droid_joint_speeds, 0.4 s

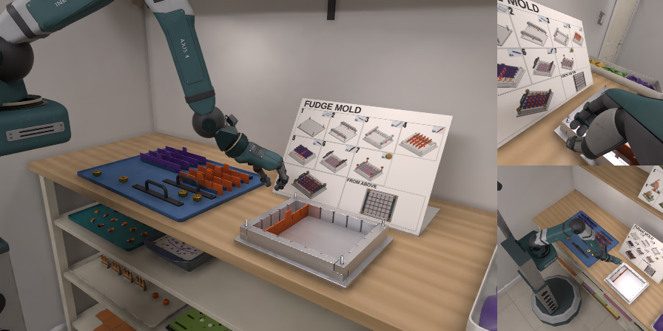R joints 44 52 113 -32 39, 497 -379 939, 45 9 -89, 27 -96 4, 10, tips 15 34 124, 24 60 125, 6 59 126. Torso joints 780. Base. Camera -267 -925 1309, 73 60 -33, 63 -77 0

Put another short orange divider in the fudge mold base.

[-0.39, -0.07, -0.09, 0.35, -0.67, 0.88, 0.000, -0.003, 0.000, 0.000, 0.000, 0.000, 0.000, 0.000, 0.000, 0.000, 0.000, 0.000, 0.000]
